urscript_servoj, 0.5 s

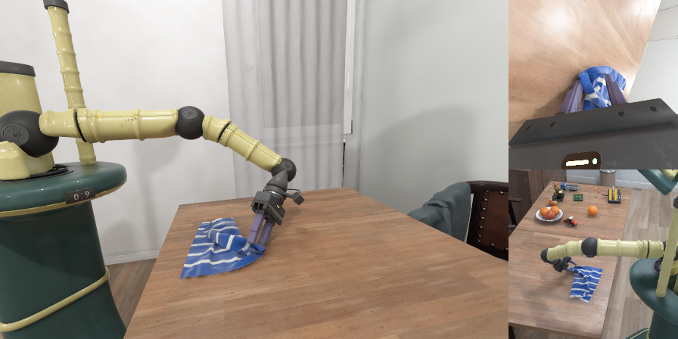R joints -57 85 -35 50 3 81 40, 529 291 33, 0 -71 -71, 0 -71 71, 42. Torso joints 679. Camera 847 -145 339, -57 80 -21, 82 57 -5
servoj([-0.9887, 1.4752, -0.6075, 0.8793, 0.0496, 1.4084, 0.7065])
rq_move(157)
set_torso([0.679])

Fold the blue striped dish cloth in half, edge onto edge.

servoj([-0.9903, 1.4645, -0.6087, 0.8883, 0.0466, 1.4096, 0.7033])
